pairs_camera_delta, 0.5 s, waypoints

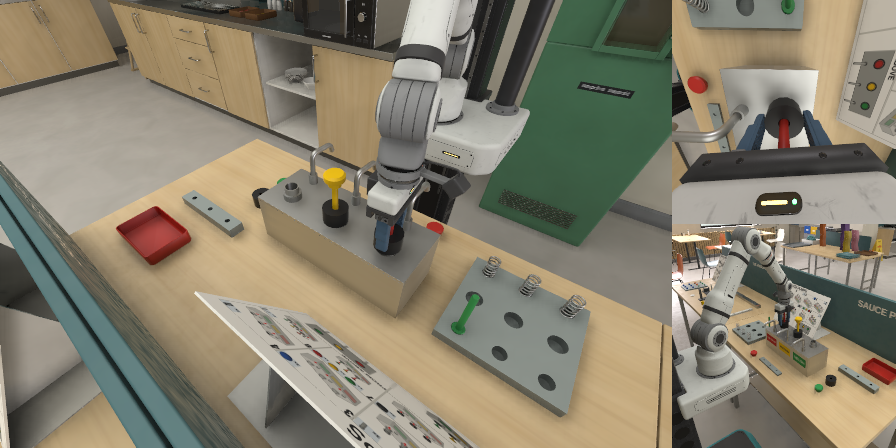R 97 16 540, 2 72 70, -55 59 -59, 53. Base. Camera 556, -2 -72 -70

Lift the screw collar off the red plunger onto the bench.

position x=-1 y=-5 z=-2 rotation rx=-1.0 ry=-37.2 rz=-36.3 grip=-10
